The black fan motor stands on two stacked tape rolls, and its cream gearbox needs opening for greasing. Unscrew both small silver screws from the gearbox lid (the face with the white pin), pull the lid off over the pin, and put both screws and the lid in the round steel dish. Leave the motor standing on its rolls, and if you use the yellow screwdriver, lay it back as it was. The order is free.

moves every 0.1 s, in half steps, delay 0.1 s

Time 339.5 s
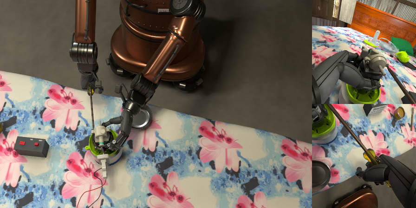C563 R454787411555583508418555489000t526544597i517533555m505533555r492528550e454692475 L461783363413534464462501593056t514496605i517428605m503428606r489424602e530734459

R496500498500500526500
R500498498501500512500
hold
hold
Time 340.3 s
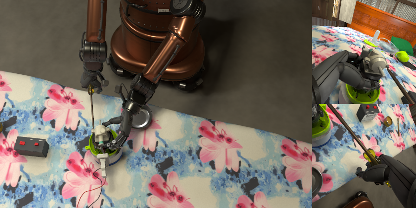C563 R452787412542590507411543488000t526544597i517533555m505533555r492528550e463689475 L461783364413534464462501593056t512496605i517428605m503428606r490424602e530734459

R515492509508500455500
R514486503507500445500
R512482501507500443500
R514480501507502443500
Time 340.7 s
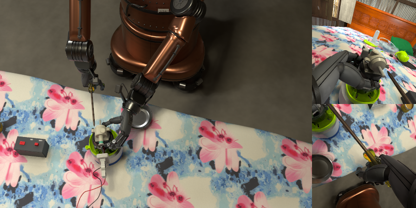C563 R456785414569572511429570491000t526544597i517533555m505533555r492528550e450690476 L461783364413534465463501593056t512496605i517428605m503428606r490424602e530734459

R514482501505502441500
R508482501505500441500
R504480502505500447500
R504486500503502468500
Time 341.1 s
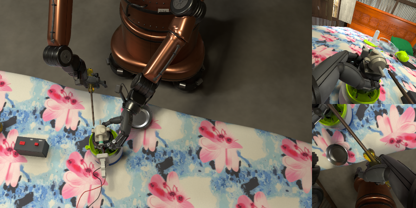C563 R459780414593536513465593495000t526544597i517533555m505533555r492528550e437703478 L461783364413534465463501593056t512497605i517428605m503428606r490424602e530734459

R502496500
R500500502500500498500
hold
hold
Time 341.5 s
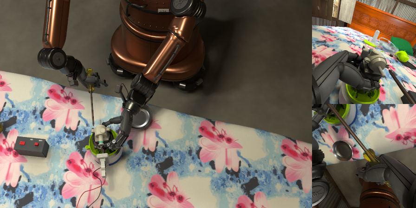C563 R460779414596526513474596496000t526544597i517533555m505533555r492528550e435709479 L461783364413534465463501593056t512496605i517428605m503428606r490424602e530734459

R500498496
R501498492
R501498490
R501500488
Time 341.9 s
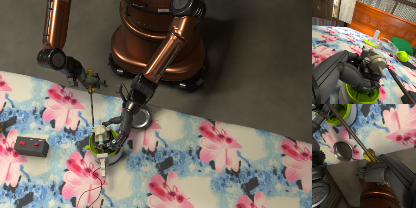C563 R460779413596526513474596496000t526544597i517533555m505533555r492528550e436711479 L461783364413534465463501593056t512496605i517428605m503428606r490424602e530734459

R501500490
R501496494500500502500
R500502498499500516500
R496510500497498530500
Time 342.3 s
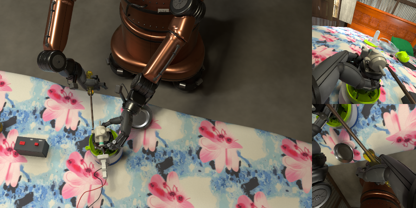C563 R460779411595528512472596496000t526544597i517533555m505533555r492528550e438715478 L461783363413534464462500593056t513496605i517428605m503428606r490424602e530734459

R496508500497498536500
R498510498497500538500
R496510498497500538500
R492508497497498538500
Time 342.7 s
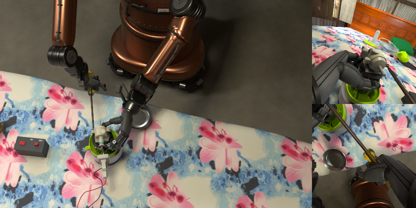C563 R459783411584553511448585493000t526544597i517533555m505533555r492528550e440702477 L461783363413534464462501593056t513496605i517428605m503428606r490424602e530734459

R490508497497498538500
R490508497497498538500
R490508497498498540500
R490506497498498540500
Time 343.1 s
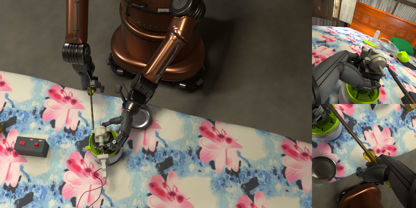C563 R455786411566575509426567490000t526544597i517533555m505533555r492528550e449694476 L461783363413534464462501593056t513496605i517428605m503428606r490424602e529734459

R492504497497500538500
R492502497499500536500
R494502499500498522500
R498500498501498508500
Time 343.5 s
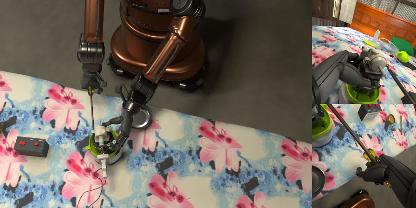C563 R453787411544589507411545488000t526544597i517533555m505533555r492528550e460691475 L461783363413534464462501593056t513496605i517428605m503428606r490424602e529734459

hold
hold
R499498512
R500498522502500498500
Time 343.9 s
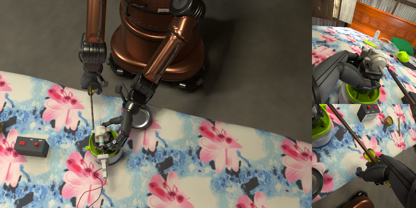C563 R452788411543590507411544488000t526544597i517533555m505533555r492528550e462691475 L461783363413534464462501593056t513496605i517428605m503428606r490424602e530734459

R507494515504500478500
R515488507508500455500
R512486503507500445500
R514486501505500443500
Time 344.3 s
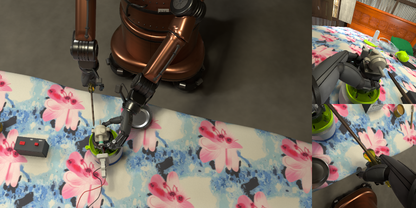C563 R455786414562578510423562490000t526544597i517533555m505533555r492528550e454689476 L461783364413534465463501593056t512496605i517428605m503428606r490424602e530734459

R512482501505500443500
R510480501505500443500
R510478501507502443500
R508482501505502447500
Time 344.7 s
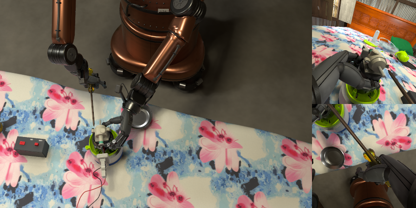C563 R459781414588545512455589494000t526544597i517533555m505533555r492528550e439699478 L461783364413534465463501593056t512496605i517428605m503428606r490424602e530734459

R502488502503500468500
R500494502501500488500
Lt502468495m501511498r499506501
hold
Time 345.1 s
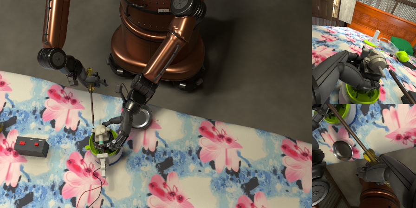C563 R460779414596526513474597496000t526544597i517533555m505533555r492528550e435709479 L461783364413534465463501593056t512496605i517428605m503428606r490424602e530734459

hold
R500498496 Lr500505500
R501498490
R501500488
R501500488
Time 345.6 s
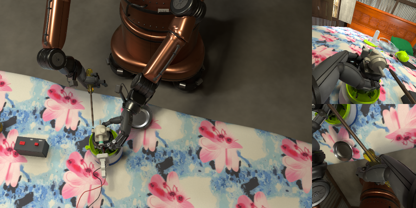C563 R460778413596526513474597496000t526544597i517533555m505533555r492528550e436711479 L461783364413534465463501593056t512496605i517428605m504428606r489424602e530734459

R501500490
R501496494500500502500
R502500498499500514500
R498506502498498526500
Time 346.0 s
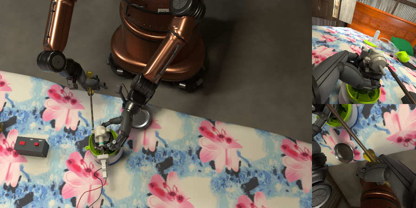C563 R460779411596526512474596496000t526544597i517533555m505533555r492528550e439716478 L461783363413534464462501593056t514496605i517428605m504428606r489424602e529734459

R496510500497498532500
R494510499497498534500
R494506499499498534500
R494506499499498532500
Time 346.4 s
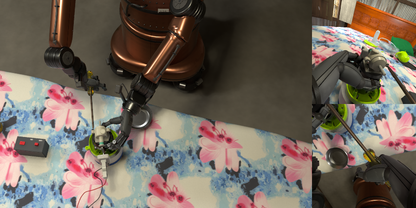C563 R459782411588547512454588493000t526544597i517533555m505533555r492528550e440704477 L461783363413534464462501593056t514496605i517428605m504428606r489424602e530734459

R494508499497498532500
R496508496497500534500
R496504496499500534500
R492506499499498534500
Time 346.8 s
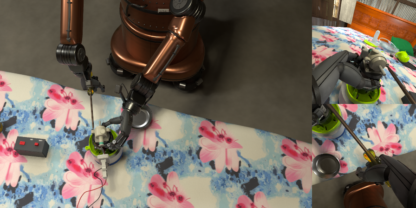C563 R457784411574567510434574491000t526544597i517533555m505533555r492528550e446695476 L461783363413534464462501593056t514496605i517428605m504428606r489424602e529734459

R490508497497498534500
R490504497499498534500 Lt499468495r501505500
R492504497499498532500
R492502497499498530500
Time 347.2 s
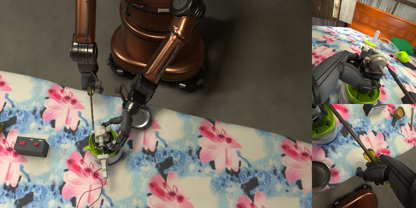C563 R454787411555583508417555489000t526544597i517533555m505533555r492528550e456691475 L461783363413534464462501593056t514496605i517428605m504428606r489424602e529734459

R494502499500498520500
hold
R500498498
R502496498502500502500
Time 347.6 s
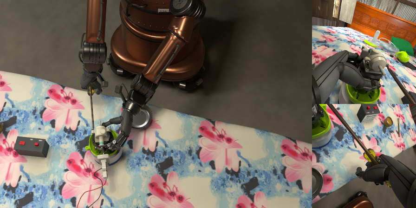C563 R452788411542590507411543488000t526544597i517533555m505533555r492528550e462691475 L461783363413534464462500593056t514496605i517428605m504428606r489424602e529734459

hold
R502498498 Lt498468495
R500500502500500500500
R497498512502498500500
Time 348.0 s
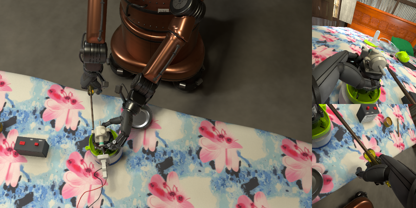C563 R452788411542591507410542488000t526544597i517533555m505533555r492528550e462691475 L461783363413534464462500593056t514496605i517428605m504428606r489424602e530734459

R500496520504498496500
R510494517506500475500
R515490509508500455500
R512486503507500445500
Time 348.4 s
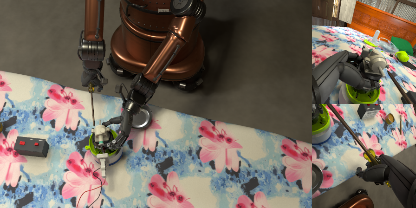C563 R453787414549587508414550489000t526544597i517533555m505533555r492528550e459688476 L461783364413534465463500593056t512496605i517428605m504428606r489424602e530734459

R516486501505502443500
R514482501505502443500
R510482501505500441500
R508482501505500441500
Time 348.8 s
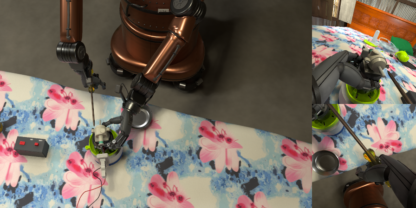C563 R458783414580559512441581493000t526544597i517533555m505533555r492528550e442695477 L461783364413534465463500593056t512496605i517428605m504428606r489424602e530734459

R508480501505502447500
R504486502503502468500
R500494502501500488500
Lt501468495m499511498
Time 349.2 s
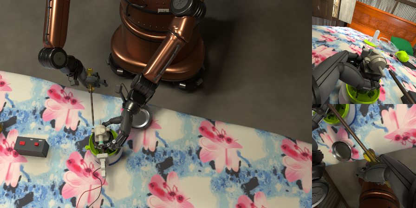C563 R460779414596527513473596496000t526544597i517533555m505533555r492528550e435709479 L461783364413534465463500593056t512496605i517428605m504428606r489424602e530734459

hold
R500498502
R499496516
R501492530
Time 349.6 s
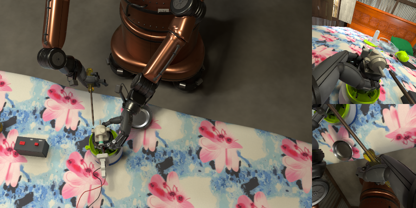C563 R460779415596526513475597496000t526544597i517533555m505533555r492528550e435709479 L461783364413534465463500593056t512496605i517428605m503428606r489424602e530734459

R505488534500500498500
R513488529499500494500
R520486524501500490500
R526488518501500488500
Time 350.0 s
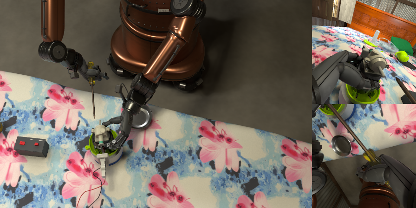C563 R461777421596523513477597496000t526544597i517533555m505533555r492528550e430699482 L461783364413534465463501593056t512496605i517428605m503428606r489424602e530734459

R531492507501500486500 Lt502468495
R534498499501502484500
R534502493501502484500
R527504488501500486500
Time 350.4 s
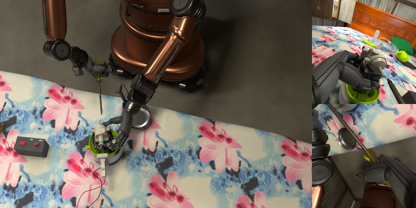C563 R468775423598513512488599497000t526544597i517533555m505533555r492528550e428699483 L461783364413534465463501593056t512496605i517428605m503428606r489424602e530734459

R518504480501500492500
R510506477500500496500
R506504479
R502502482
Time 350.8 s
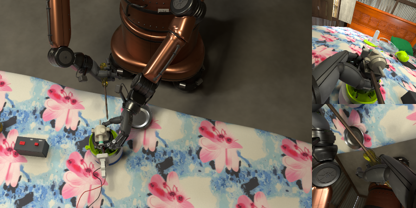C563 R472776419599506512495600498000t526544597i517533555m505533555r492528550e432707481 L461783364413534465463501593056t512496605i517428605m503428606r489424602e530734459

R501500484
R503500488500502500500
hold
Lt503468495
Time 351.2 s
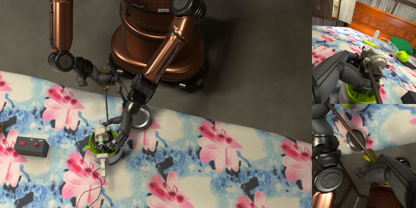C563 R473776416599505512495600498000t526544597i517533555m505533555r492528550e435712479 L461783364413534465463501593056t512496605i517428605m503428606r489424602e530734459

hold
hold
R502502498
hold
R500502498
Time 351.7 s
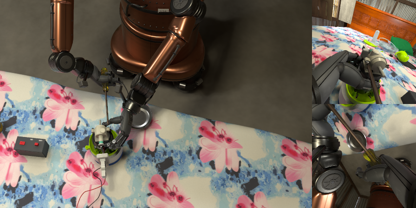C563 R473777415599505511495600498000t526544597i517533555m505533555r492528550e435712479 L461783364413534465463501593056t512497605i517428605m503428606r489424602e530734459

hold
hold
hold
R502500500
R502500496
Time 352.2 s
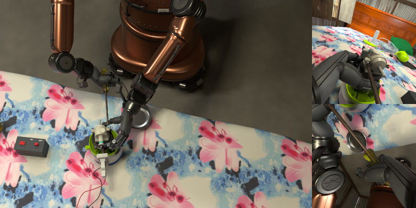C563 R473777415599505511495600498000t526544597i517533555m505533555r492528550e436713479 L461783364413534465463501593056t512497605i517428605m503428606r489424602e530734459

R501500492
R501500490
R501500490
R501498492
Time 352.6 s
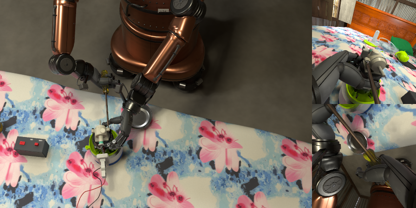C563 R473777413599505512495600498000t526544597i517533555m505533555r492528550e438716479 L461783364413534465463501593056t512496605i517428605m503428606r489424602e530734459

R500498496501500508500
R500504498500500522500
R498510498497500534500
R498510500497500536500
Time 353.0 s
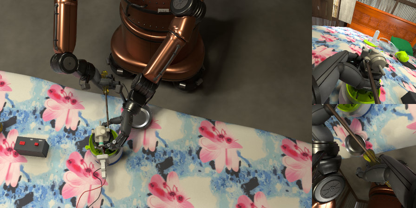C563 R473779412598516511484599497000t526544597i517533555m505533555r492528550e438713478 L461783364413534465463500593056t514496605i517427605m503427606r489424602e530734459

R496510498497500536500
R492512499497498538500
R494512497497500538500
R494506497499500538500
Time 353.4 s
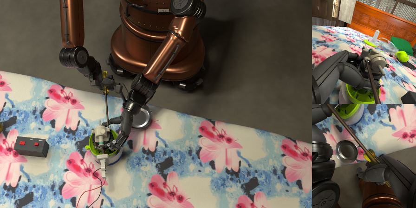C563 R472783412590543509458590493000t526544597i517533555m505533555r492528550e442701477 L461783364413534465463501593056t513496605i517427605m503427606r489424602e530734459

R492506499499500538500
R492508497497500536500
R492510497497500536500
R490508497497500538500
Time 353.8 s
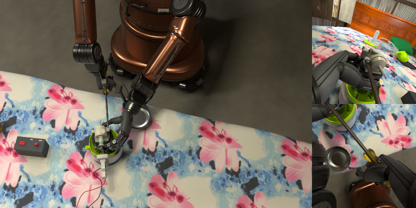C563 R470786412575565507435576492000t526544597i517533555m505533555r492528550e450693476 L461783364413534465463501593056t513496605i517427605m503427606r489424602e530734459

R492504497499500530500
hold
hold
hold
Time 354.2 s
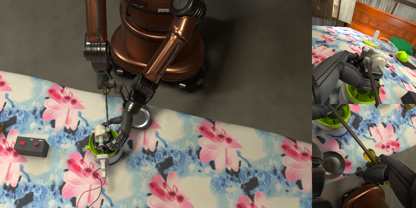C563 R468787412564577505424564491000t526544597i517533555m505533555r492528550e459689475 L461783364413534465463501593056t513496605i517427605m503427606r489424602e530734459

Lt500469494i500522497m501512497
hold
hold
R499496510
R500496518502500498500
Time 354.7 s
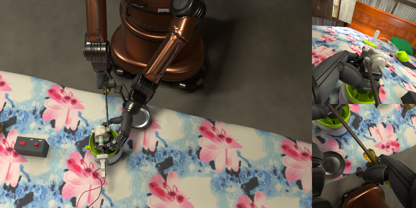C563 R468787412564577505424564490000t526544597i517533555m505533555r492528550e459689475 L461783364413534465463500593056t513496604i518428605m504428605r489424602e530734459

R505490514506500477500
R513486507508500457500 Lt502467495i499520497m500511498
R508482501507498447500
R508478501507498445500
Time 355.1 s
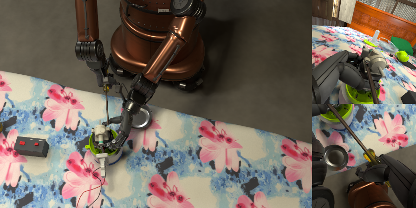C563 R470785415578562509439579493000t526544597i517533555m505533555r492528550e451690476 L461783364413534465463500593056t512497604i518429605m504428605r490424602e530734459

R508476501507500443500
R506474501507500443500
R502476502507500445500
R502480500506500449500
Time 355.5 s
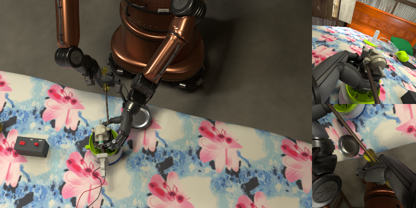C563 R473778415597523512477597499000t526544597i517533555m505533555r492528550e439702478 L461783364413534465463500593056t512497604i517429605m504428605r489424602e530734459

R500486500503500468500
hold
hold
hold
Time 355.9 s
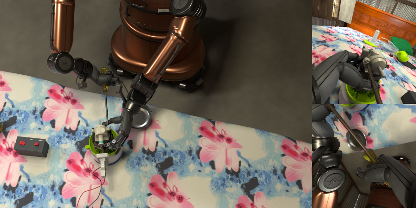C563 R473775415599504512496600501000t526544597i517533555m505533555r492528550e437714479 L461783364413534465463500593056t512497604i517429605m504428605r489424602e530734459

hold
R502500498500500500500 Lt503467495i500519498
R503500494
R503498490
R501498488
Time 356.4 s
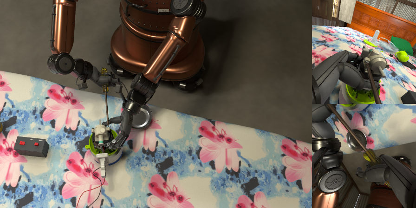C563 R473775414599504512496600501000t526544597i517533555m505533555r492528550e438715479 L461783364413534465463500593056t512497604i518429605m504428605r489424602e530734459

R501498490
R500498496500500502500
R500502500499500514500 Lt502468495i499522497
R500508502499500530500
